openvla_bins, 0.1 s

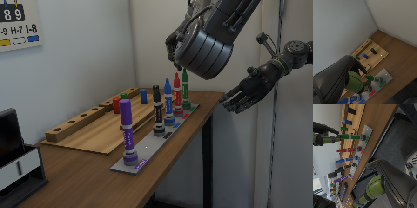R 212 -46 766, -68 19 -71, -44 67 60, 96, tips 15 -12 123, 21 106 124, 4 106 125, -13 107 122, -28 104 102. L 85 -113 880, 13 96 24, 83 3 -55, 10, tips 15 -29 124, 16 -65 125, 6 -43 72, -10 -40 66, -21 -39 59. Camera 1045, -6 -95 -30

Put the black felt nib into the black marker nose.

128 128 128 128 128 128 255 128 128 128 128 128 128 128 128 128 128 128 128 128 128 128 128 127 127 128 128 128 26 128 128 128 128 128 128 128 128 129 128 128 128 128 128 128
